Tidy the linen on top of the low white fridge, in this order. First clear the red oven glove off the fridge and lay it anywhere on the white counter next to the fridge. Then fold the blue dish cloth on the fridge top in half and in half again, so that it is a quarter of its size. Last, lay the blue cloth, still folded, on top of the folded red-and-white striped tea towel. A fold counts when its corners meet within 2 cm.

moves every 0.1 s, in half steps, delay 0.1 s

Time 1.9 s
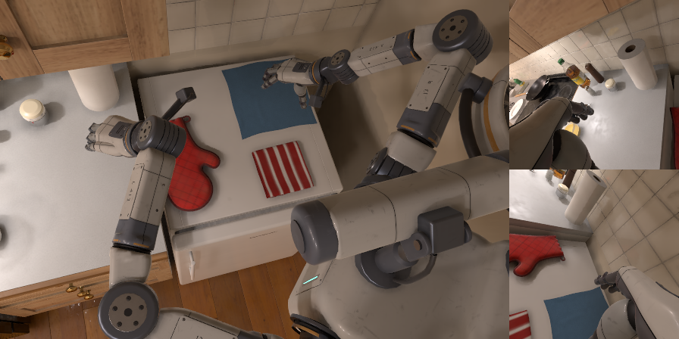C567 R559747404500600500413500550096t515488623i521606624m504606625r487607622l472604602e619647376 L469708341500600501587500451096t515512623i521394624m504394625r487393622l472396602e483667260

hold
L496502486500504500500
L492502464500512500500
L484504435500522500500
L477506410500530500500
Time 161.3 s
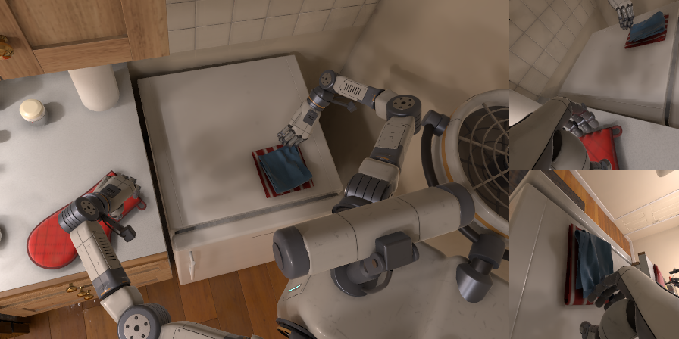C567 R575803401464593511472501404029t515525624i521569626m504569625r487569621l472571609e626720377 L460773331500600500456500410048t515484624i521422625m504421626r487421621l472419609e483721257

hold
hold
R503502497
R506504495
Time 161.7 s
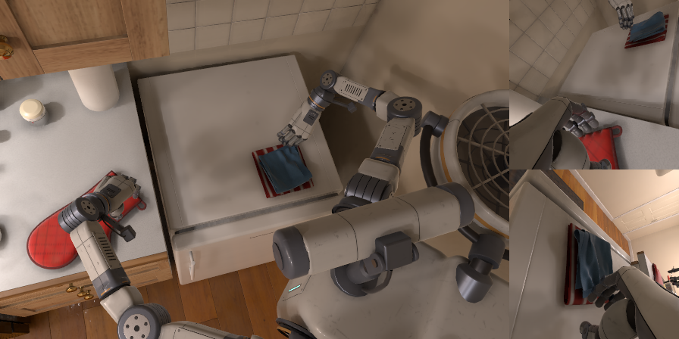C567 R575803401464593511472500404029t515525624i521569626m504569625r487569621l472571609e627721376 L460773331500600500456500410048t515484624i521422625m504421626r487421621l472419609e483721257

R505506497e504510495
R503506497e507516490
R501506498
hold
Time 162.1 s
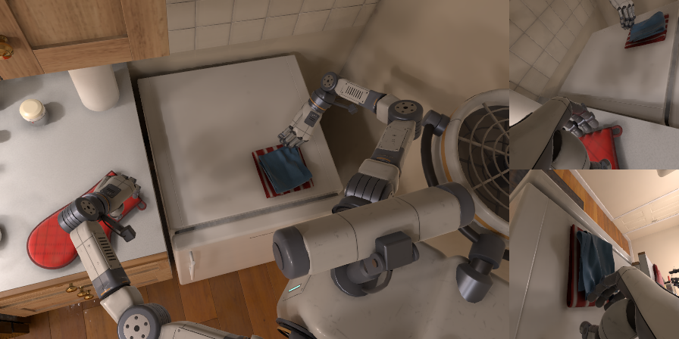C567 R576804400464593511472500404029t515525624i521569626m504569625r487569621l472571609e628722375 L460773331500600500456500410048t515484624i521422625m504421626r487421621l472419609e483721257

R500502500
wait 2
R500502500
R496502499
hold
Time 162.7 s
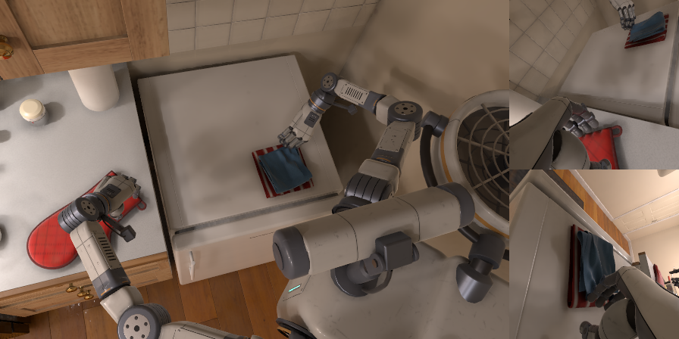C567 R576804400464593511472500404029t515525624i521569625m504569625r487569621l472571609e628723375 L460773331500600500456500410048t515484624i521422625m504421626r487421621l472419609e483721257

R494500500
hold
hold
hold
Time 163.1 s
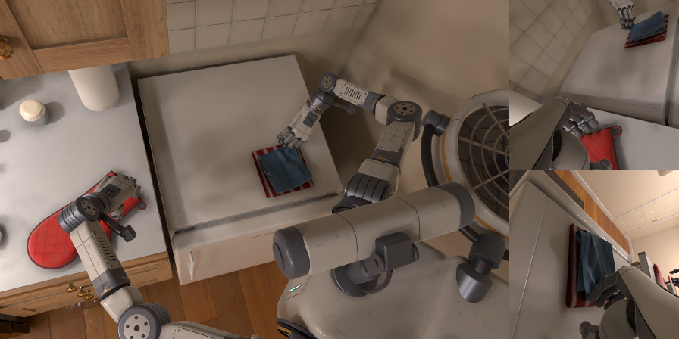C567 R575804400464593511472500404029t515525624i521569625m504569625r487569621l472571609e627723375 L460773331500600500456500410048t515484624i521422625m504421626r487421621l472419609e483721257

R501502498
R504502495
R507502496
R511502499
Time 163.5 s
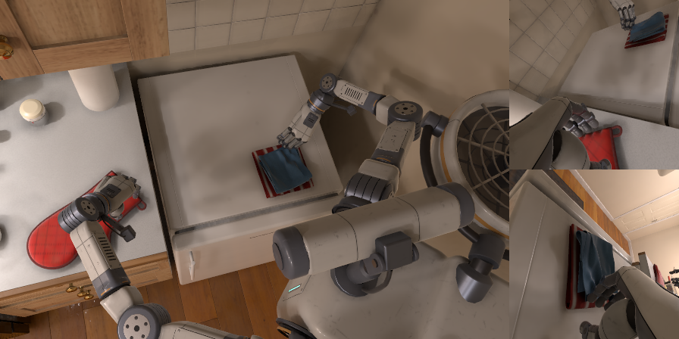C567 R575804400464593511472500404028t515525624i521568625m504569625r487569621l472571609e628723375 L460773331500600500456500410048t515484624i521422625m504421626r487421621l472419609e483721257

hold
R504502499i500501500
hold
hold
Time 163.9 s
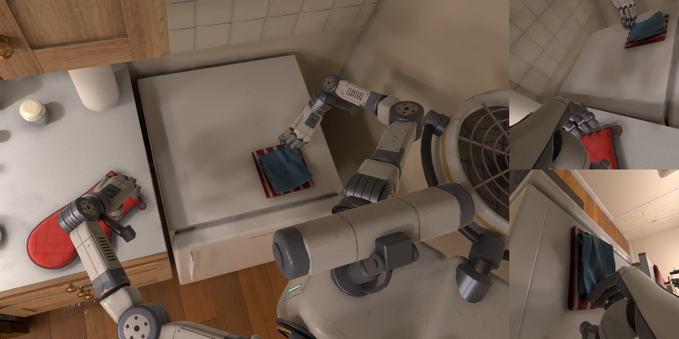C567 R577804400463592511472500404029t515525624i521568625m504569625r487569621l472571609e628723375 L460773331500600500456500410048t515484624i521422625m504421626r487421621l472419609e483721257

R504500501
R506500500
R508500500
R508500500
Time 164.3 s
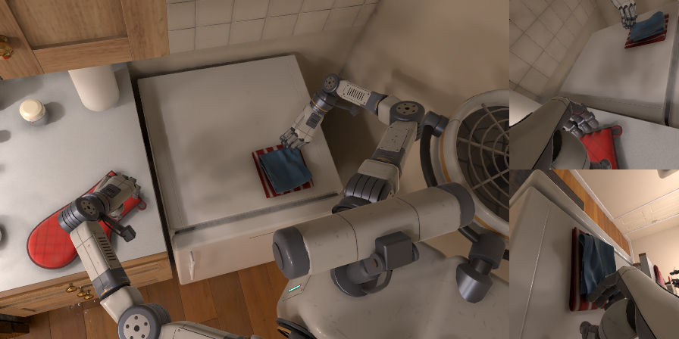C567 R578804399464593511472500404029t515525624i521569625m504569625r487569621l472571609e629722375 L460773331500600500456500410048t515484624i521422625m504421626r487421621l472419609e483721257

hold
hold
hold
R499494502
R499484504i501500501
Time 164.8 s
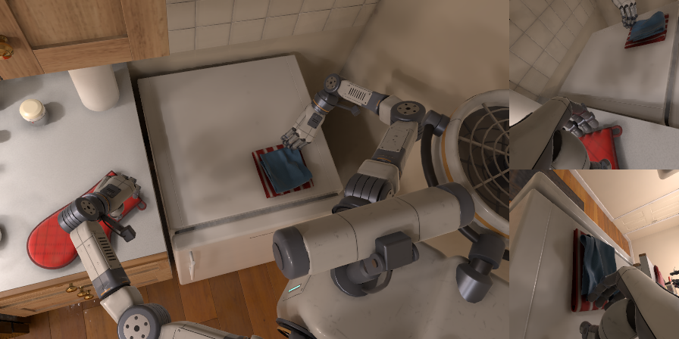C567 R578804400464593511472500404029t515525624i521569625m504569625r487569621l472571609e629722374 L460773331500600500456500410048t515484624i521422625m504421626r487421621l472419609e483721257

R492472506e504492499
R487466509i500499500
R490478505
R496492501
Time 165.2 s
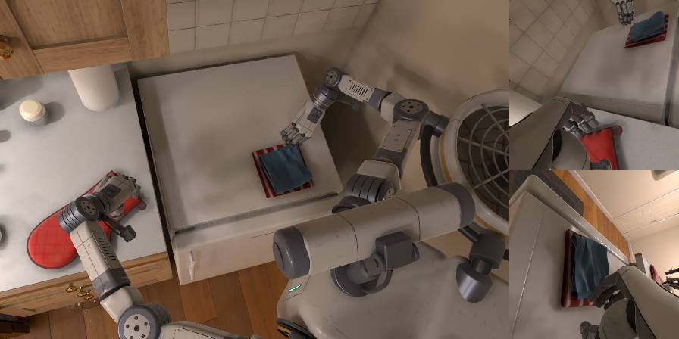C567 R577798401464593511472500404029t515525624i521569626m504569625r487569621l472571609e629720375 L460773331500600500456500410048t515484624i521422625m504421626r487421621l472419609e483721257

hold
hold
R507498490501500502500e517510484
R518496476503500505500e538522464
